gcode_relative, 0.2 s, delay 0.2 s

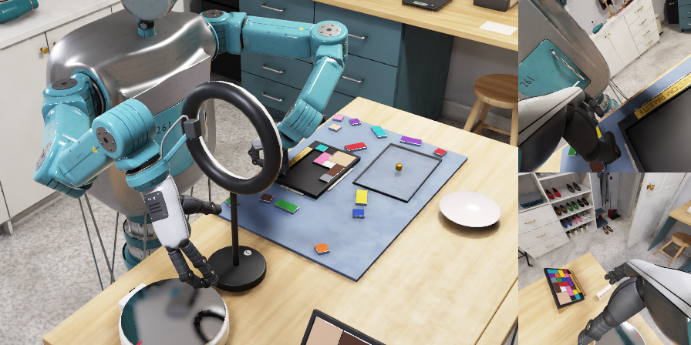R 631 -432 329, 25 61 -76, 50 -75 -44, 96, tips 15 -12 123, 21 106 124, 4 106 125. L 346 109 49, 0 7 -100, 100 7 0, 20, tips 17 -22 106, 17 -72 108, 7 -43 74. Base. Camera 1172 -1025 1010, -50 66 -57, 80 60 -1

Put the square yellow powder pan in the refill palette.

T2 G91 G1 X-3.5 Y-7.0 Z-6.0 A-0.4 B0.0 C0.5 S20.7
